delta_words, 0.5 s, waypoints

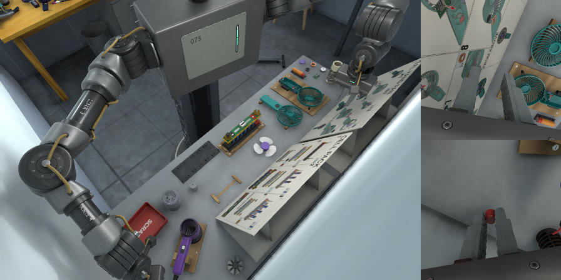R -231 873 36, 0 98 -17, 100 0 2, 13. L 413 721 589, 0 100 0, -78 0 63, 28. Base. Camera 924, -5 85 52, 100 6 0

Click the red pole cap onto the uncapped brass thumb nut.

R right 25 up 42 away 46 tipaway 1 ccw 37 tipleft 6 close 13 L right 0 B500500500
